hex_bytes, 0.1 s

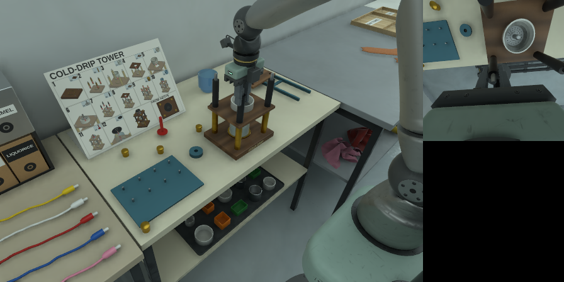R 93 469 718, 0 100 0, 75 0 66, 21. Base. Camera 690, 0 66 75, 100 -1 0

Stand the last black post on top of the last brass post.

800800800800800800ACE800800800
